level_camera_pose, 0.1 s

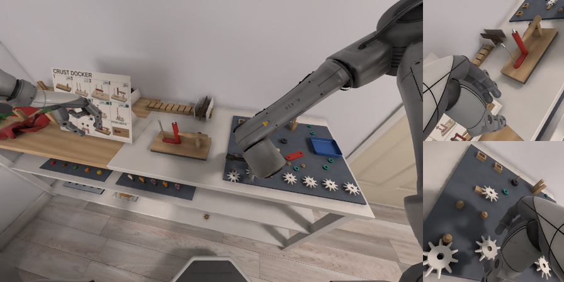R 161 496 324, 0 100 0, 44 0 90, 30, tips 14 19 122, 16 83 123, 6 47 80, -11 43 72. L -404 329 377, 0 100 0, -63 0 -78, 30, tips 15 -28 135, 26 -74 136, 7 -74 135, -11 -44 71. Base. Head 0 46. Camera 532, 0 72 70, 100 0 0
R540624331500600500544500590030t500500500i500500500m500500500r500500500 L399582344500600500437500422030t500500500i500500500m500500500r500500500 B500500500 E500500

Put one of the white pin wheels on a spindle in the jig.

R540625331500600500544500590030r500500499
